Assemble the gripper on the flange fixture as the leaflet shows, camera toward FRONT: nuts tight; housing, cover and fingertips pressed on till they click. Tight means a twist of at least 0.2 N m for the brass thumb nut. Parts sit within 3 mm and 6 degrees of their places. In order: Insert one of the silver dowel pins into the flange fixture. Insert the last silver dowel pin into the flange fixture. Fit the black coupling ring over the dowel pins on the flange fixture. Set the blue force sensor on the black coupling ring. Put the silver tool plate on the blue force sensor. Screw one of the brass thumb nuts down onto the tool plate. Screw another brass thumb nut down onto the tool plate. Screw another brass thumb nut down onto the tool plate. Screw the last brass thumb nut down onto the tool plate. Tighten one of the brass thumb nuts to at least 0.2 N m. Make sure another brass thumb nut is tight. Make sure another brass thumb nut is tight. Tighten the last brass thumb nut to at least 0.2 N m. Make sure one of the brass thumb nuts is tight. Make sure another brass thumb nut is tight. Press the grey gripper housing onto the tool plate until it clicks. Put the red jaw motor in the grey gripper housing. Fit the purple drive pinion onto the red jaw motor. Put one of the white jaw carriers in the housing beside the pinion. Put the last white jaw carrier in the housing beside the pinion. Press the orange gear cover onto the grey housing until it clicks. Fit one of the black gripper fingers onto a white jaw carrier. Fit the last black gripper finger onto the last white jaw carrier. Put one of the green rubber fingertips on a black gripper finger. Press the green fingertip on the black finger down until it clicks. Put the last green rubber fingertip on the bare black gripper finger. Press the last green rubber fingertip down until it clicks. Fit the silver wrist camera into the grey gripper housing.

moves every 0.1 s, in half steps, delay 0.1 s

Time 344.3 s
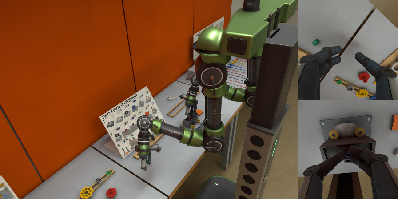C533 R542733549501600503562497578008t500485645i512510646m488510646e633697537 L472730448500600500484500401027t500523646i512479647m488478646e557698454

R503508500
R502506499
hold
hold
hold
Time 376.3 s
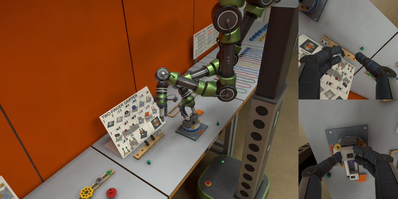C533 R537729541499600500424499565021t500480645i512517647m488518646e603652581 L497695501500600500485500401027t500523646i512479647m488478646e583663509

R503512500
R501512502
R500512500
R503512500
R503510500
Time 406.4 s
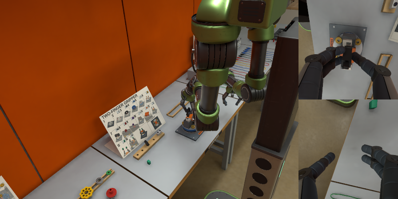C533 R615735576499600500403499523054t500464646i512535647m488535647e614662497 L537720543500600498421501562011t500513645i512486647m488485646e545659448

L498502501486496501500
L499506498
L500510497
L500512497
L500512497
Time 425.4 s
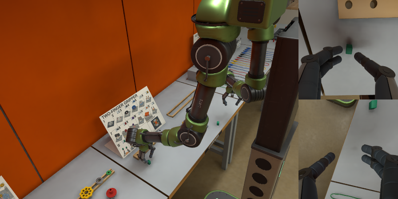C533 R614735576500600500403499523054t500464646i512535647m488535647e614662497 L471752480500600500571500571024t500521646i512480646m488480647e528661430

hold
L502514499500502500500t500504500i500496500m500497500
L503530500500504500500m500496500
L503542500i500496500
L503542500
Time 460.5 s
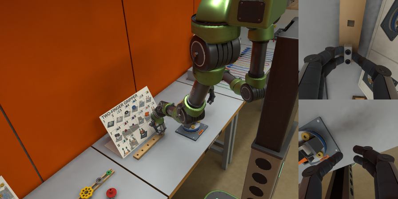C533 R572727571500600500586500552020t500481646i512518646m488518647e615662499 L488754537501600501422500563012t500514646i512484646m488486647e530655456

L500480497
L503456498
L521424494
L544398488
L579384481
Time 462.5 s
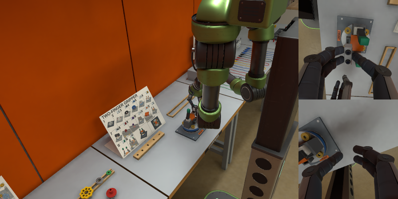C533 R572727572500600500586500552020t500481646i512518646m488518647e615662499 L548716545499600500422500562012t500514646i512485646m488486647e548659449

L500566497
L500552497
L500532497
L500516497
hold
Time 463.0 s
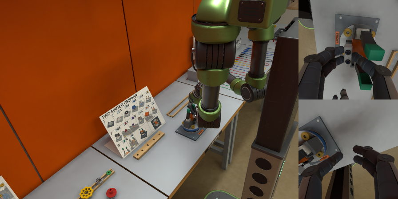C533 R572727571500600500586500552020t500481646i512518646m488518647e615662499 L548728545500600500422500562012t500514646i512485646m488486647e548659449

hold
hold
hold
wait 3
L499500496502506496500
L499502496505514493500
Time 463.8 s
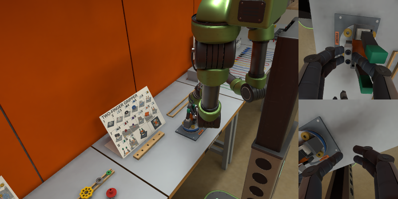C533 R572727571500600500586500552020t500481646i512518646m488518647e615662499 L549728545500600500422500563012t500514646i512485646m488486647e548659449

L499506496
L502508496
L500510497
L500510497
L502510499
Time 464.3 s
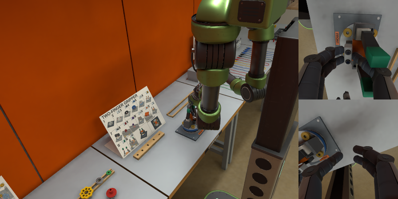C533 R572727571500600500586500552020t500481646i512518646m488518647e615662499 L548730544503600502426501567012t500514646i512485646m488486647e548659447

L502508499
L500508497
L500508497
hold
L500504497
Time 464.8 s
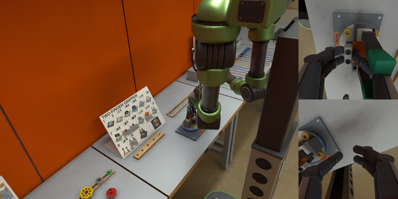C533 R572727571500600500586500552020t500481646i512518646m488518647e615662499 L549732545503600502426501567012t500514646i512485646m488486647e548659448

hold
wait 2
Lt500497499i500502499m500504499
Lt500499500i500501500m500501500
L500498497t500502500i500499500m500498500
Lt500503500i500497500m500497500
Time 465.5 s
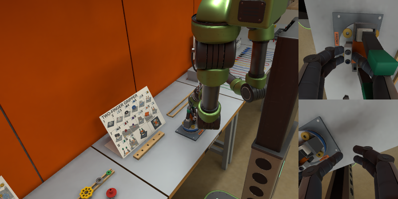C533 R572727571500600500586500552020t500481646i512518646m488518647e615662499 L549732545503600502426501567013t500515646i512484647m488485648e548659448

Lt500505500i500496500m500496500
Li500496500m500497500
Li500499500
Li500501500
L500490497
L500474497
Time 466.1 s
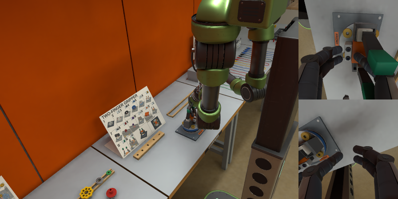C533 R572727571500600500586500552020t500481646i512518646m488518647e615662499 L549732545503600502426501567021t500520646i512481647m488482648e548659448

L500456497m500499499
L500440497
L500430497
L500426497
L495426491
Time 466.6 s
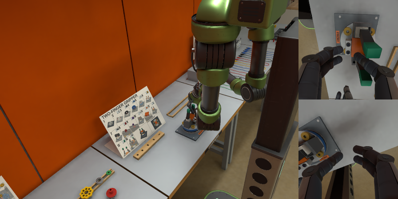C533 R572727571500600500586500552020t500481646i512518646m488518647e615662499 L549723545503600502426500567022t500520646i512481647m488481647e547660446

L488426481
L470438455
L446458425
L425484396498500501500
L412510379
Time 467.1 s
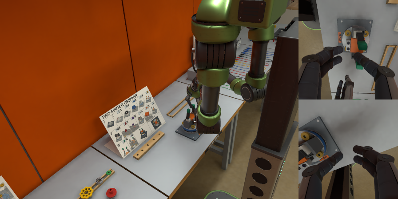C533 R572727571500600500586500552020t500481646i512518646m488518647e615662499 L543711538503600502426501567022t500520646i512481647m488481647e545662436

L406530368
L405544366498500501500
L406552368
L406558371498500504500
L407562372
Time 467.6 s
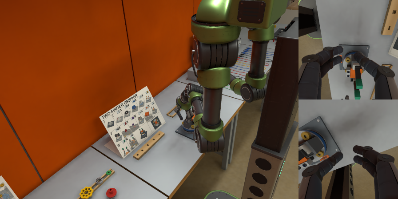C533 R572727571500600500586500552020t500481646i512518646m488518647e615662499 L524717512502600501426501567022t500520646i512481647m488481647e545662412

L410566373498500504500
L415564379
L422560388
L435552408500500503500
L453540430
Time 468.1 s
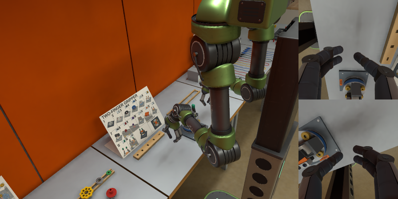C533 R572727571500600500586500552020t500481646i512518646m488518647e615662499 L507730489501600500426501567022t500520646i512481647m488481647e555659399

L470528455
L483514475
hold
hold
hold
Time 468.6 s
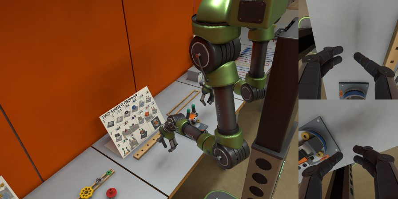C533 R572727571500600500586500552020t500481646i512518646m488518647e615662499 L501735481500600500426500567022t500520646i512481647m488481647e559659398

hold
hold
hold
hold
L503500500
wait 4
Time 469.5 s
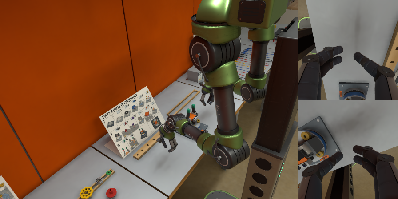C533 R572727571500600500586500552020t500481646i512518646m488518647e615662499 L501735481500600500426500567022t500520646i512481647m488481647e558659398

hold
hold
hold
hold
hold
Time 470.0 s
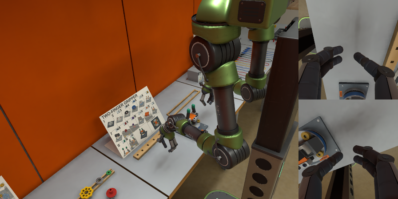C533 R572727571500600500586500552020t500481646i512518646m488518647e615662499 L501735481500600500426500567022t500520646i512481647m488481647e558659398

hold
hold
hold
hold
hold
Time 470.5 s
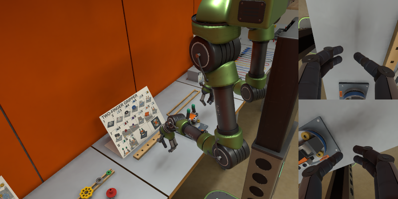C533 R572727571500600500586500552020t500481646i512518646m488518647e615662499 L501735481500600500426500567022t500520646i512481647m488481647e558659398

done
